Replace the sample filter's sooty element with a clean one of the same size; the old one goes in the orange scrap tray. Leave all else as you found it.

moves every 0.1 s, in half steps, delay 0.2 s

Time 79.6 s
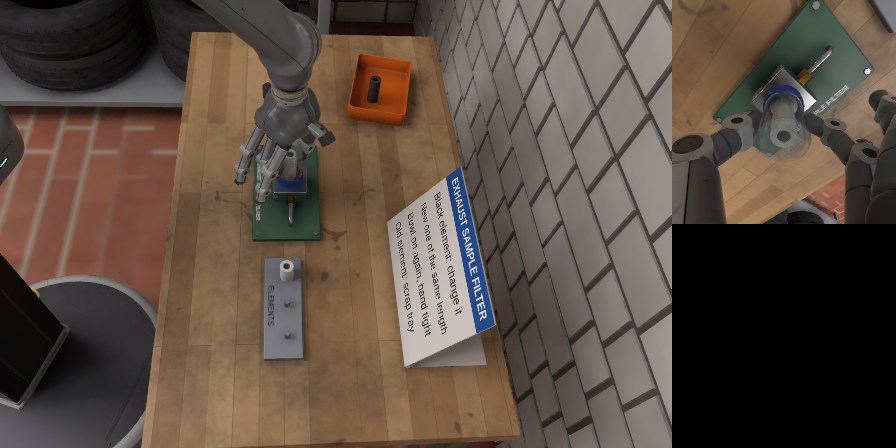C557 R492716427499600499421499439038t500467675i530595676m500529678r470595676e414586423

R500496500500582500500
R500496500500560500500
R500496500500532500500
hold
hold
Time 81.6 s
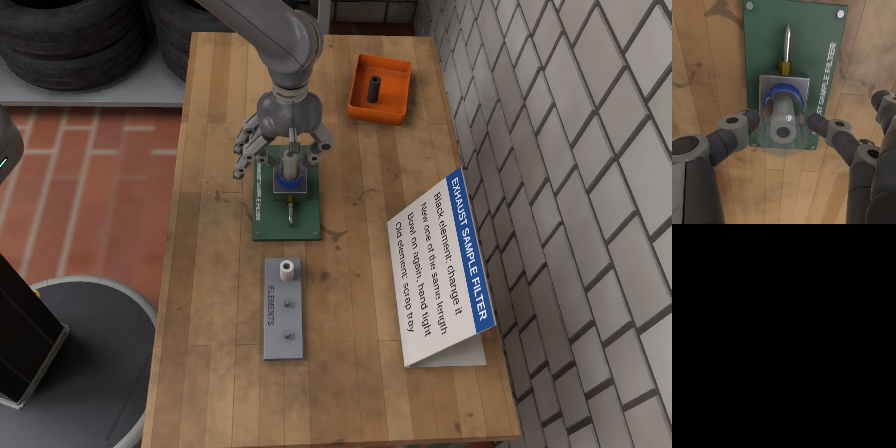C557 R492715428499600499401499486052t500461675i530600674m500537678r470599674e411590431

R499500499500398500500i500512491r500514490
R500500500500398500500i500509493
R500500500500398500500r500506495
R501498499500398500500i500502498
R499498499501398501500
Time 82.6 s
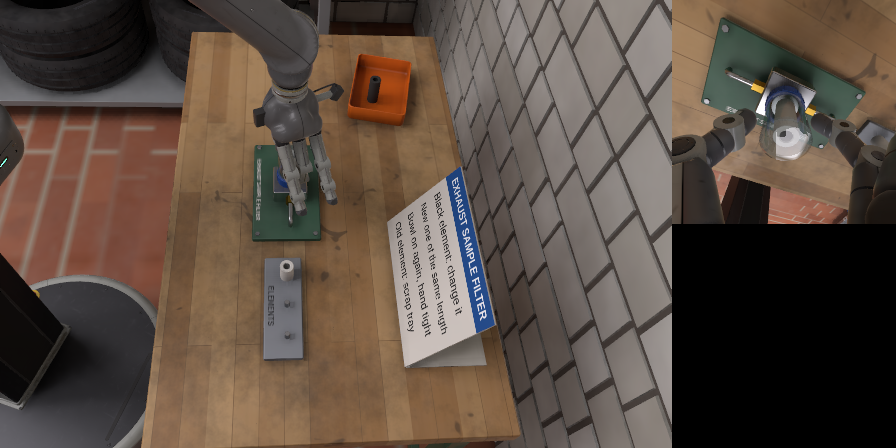C557 R492715428501600499552498415058t500458675i530622659m500540678r470622660e419581410

R501500499500398500500
R500500500500400500500
R499500501501400501500
R499500499501398501500
R500500497500398500500
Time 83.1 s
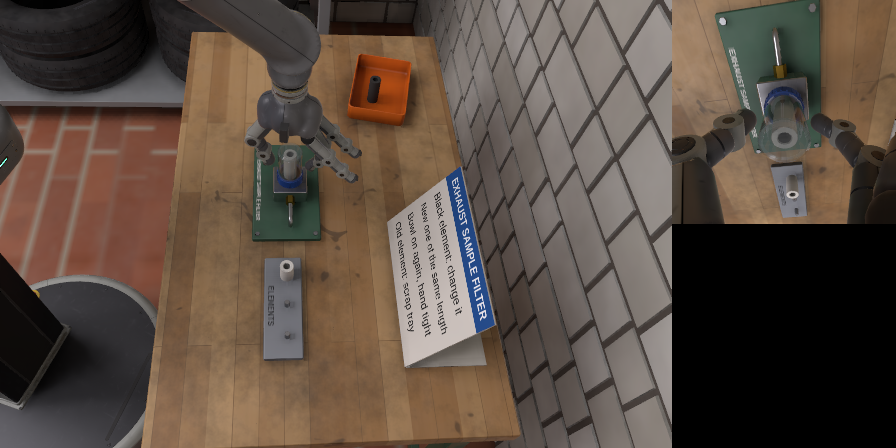C557 R492715428501600500600499497058t500458675i530622659m500540678r470622660e423581400

R500500500500398500500
R499500501500398500500
R500500500500400500500
R499500499500398500500
R500500500500398500500
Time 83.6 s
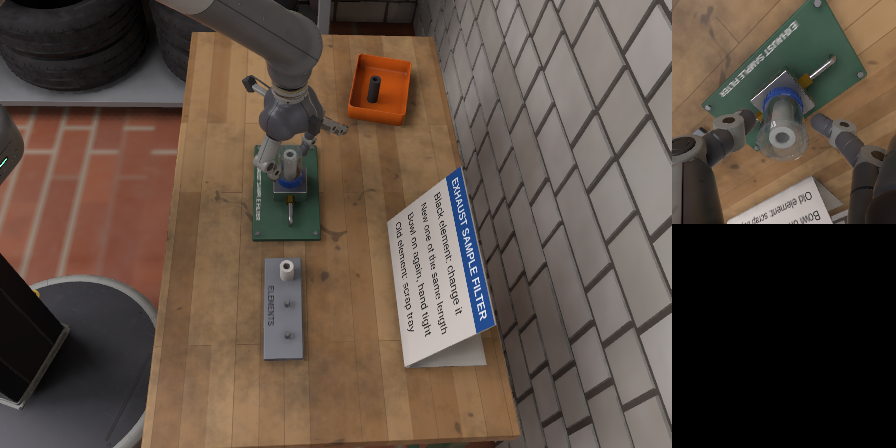C557 R492715428500600501557499582058t500458675i530622659m500540678r470622660e426582391

R500500500500398500500
R501498501500398500500
R500500500500398500500
R499500499500398500500
R499500499500398500500
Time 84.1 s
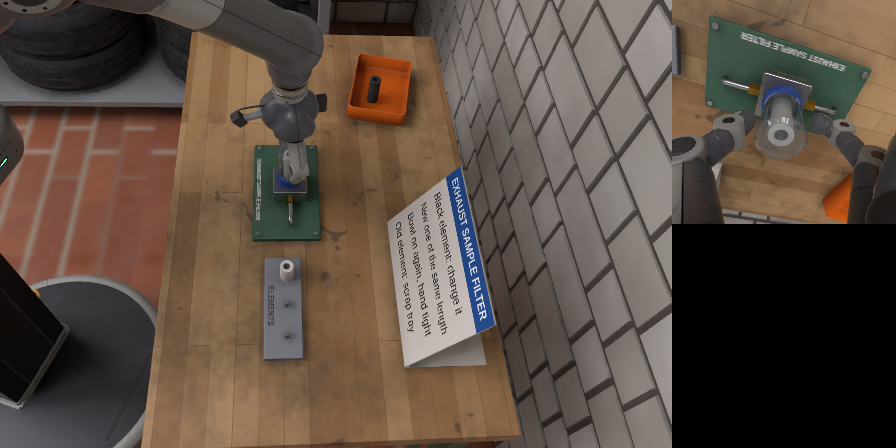C557 R492715428499600501462499592058t500458675i530622659m500540678r470622660e430584382

R500500500500398500500
R500500500500402500500
R500500500500420500500
R499500499500442500500
R497500500500468500500
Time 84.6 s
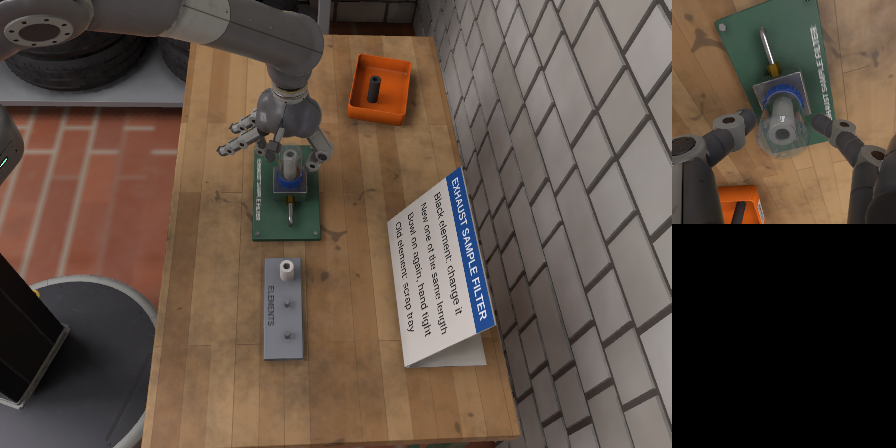C557 R492715427499600500402499522058t500458675i530622659m500540678r470622660e432587374

hold
R500500500
hold
hold
hold
R500502500
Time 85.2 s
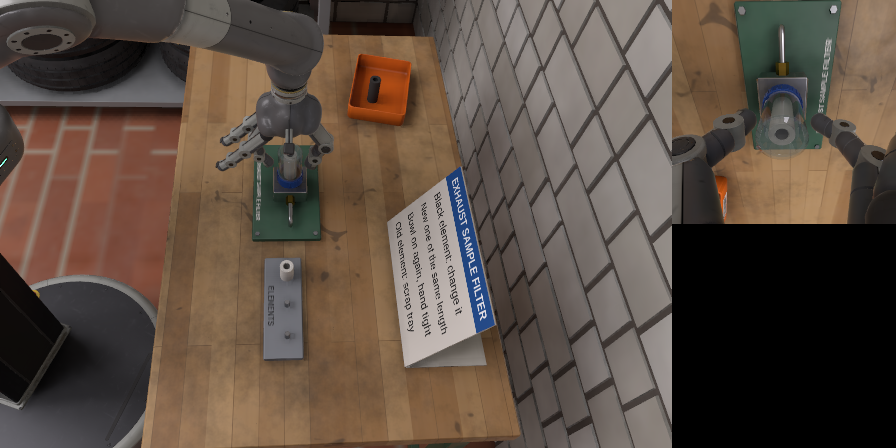C557 R492715427499600500400499502058t500458675i530622659m500540678r470622660e433588372

R500504500
hold
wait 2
R501498499500502500500t500508501i500502498m500491500r500503497
Rt500511501m500488500
R500500500500502500500t500512500m500488500
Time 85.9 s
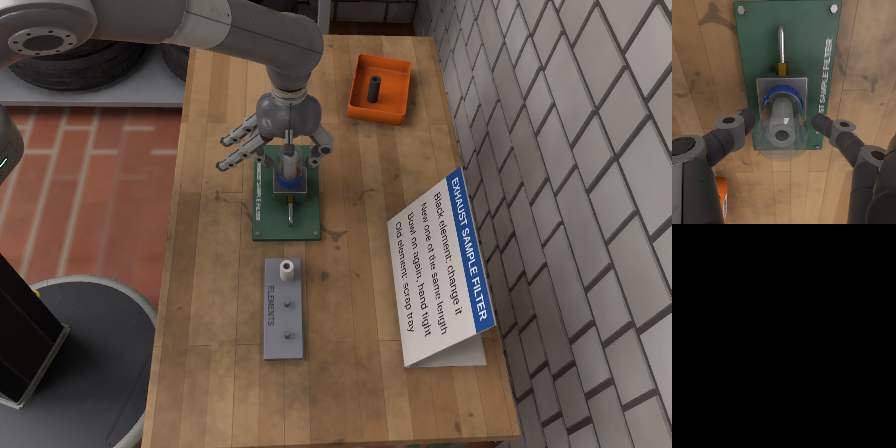C557 R492715427499600500400499502058t500458675i530622659m500540678r470622660e433589373

R499500499500506500500t500503499m500496499r500503497
R499500499500518500500t500511496i500501499m500482494r500501499
R499500499500534500500t500522492i500497502m500466486r500498502
R500500500500564500500t500528489i500493505m500459481r500494505
R499498501500590500500i500493505m500460482r500493506
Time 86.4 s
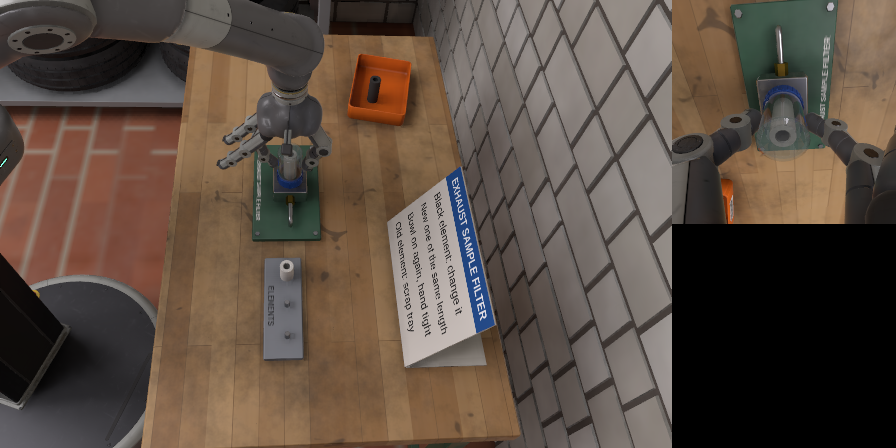C557 R492715427499600500400499509042t500465676i530621660m500530678r470620661e433588373

R497498500500602500500t500529490i500496503m500459482r500492506
R497498500500602500500i500499501r500494504
R497498500500602500500r500495503
R497498500500602500500i500501499r500496503
R497498500500602500500r500494503
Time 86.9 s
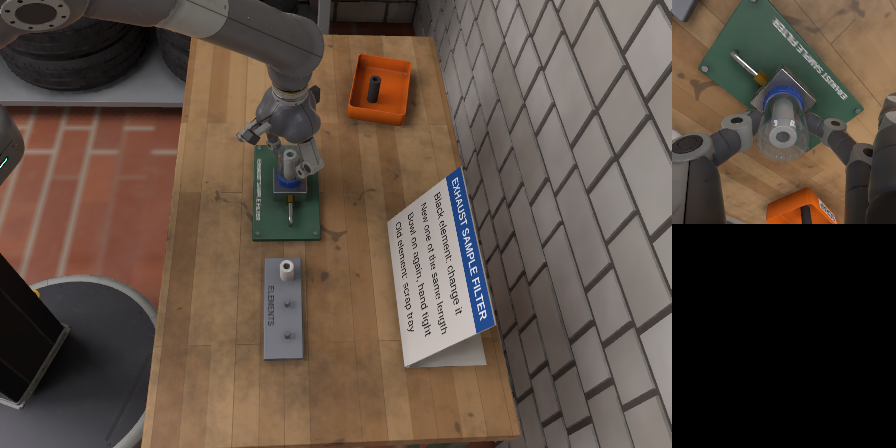C557 R492715427499600501439499579039t500467675i530608671m500529677r470611668e431586379

R497498500500604500500
R496498501500602500500i500497502m500458481r500500499
R496498501499602501500i500495503r500506496
R496498501499602501500
R496496501500602500500
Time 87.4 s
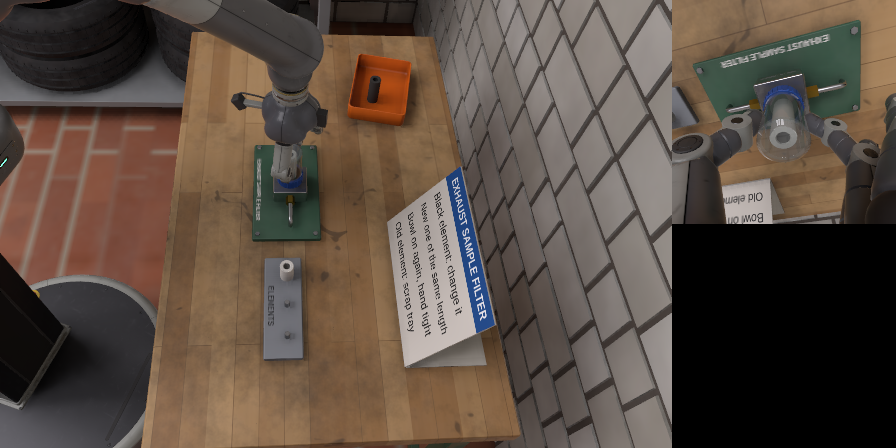C557 R492716428500600501533499594039t500467675i530608670m500529677r470600675e428583387

R496496501500602500500
R496496504500602500500t500528490i500498501
R496496504500604500500
R497496503500604500500
R499496504500602500500i500498501
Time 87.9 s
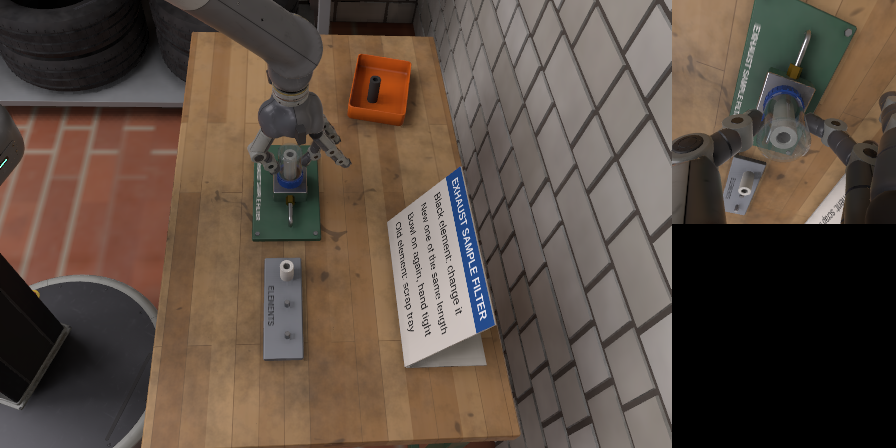C557 R492716428501600501597499524039t500467675i530603673m500530677r470603674e425581396

R499496504500602500500
R499496504500602500500
R499496504500602500500
R499496504500602500500i500498501
R499498504500602500500
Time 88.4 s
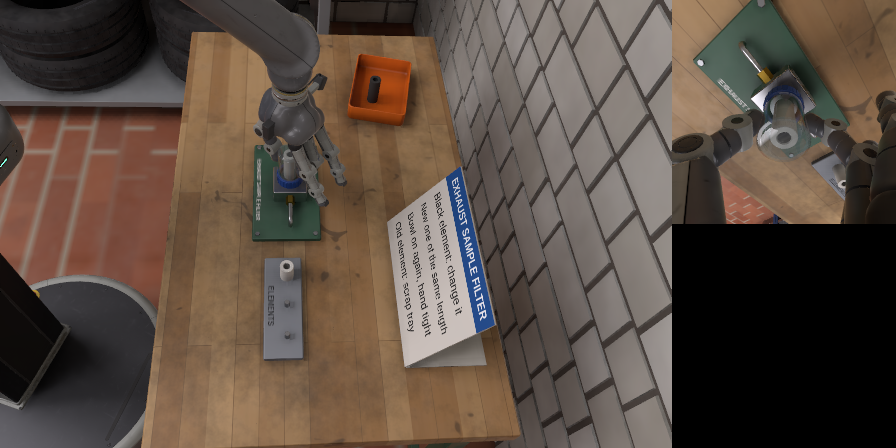C557 R492716428501600500573499432039t500467675i530601674m500530677r470603674e421581406

R499498504500602500500
R499496504500602500500
R499496504501602499500
R500496503501602499500
R500496503500602500500
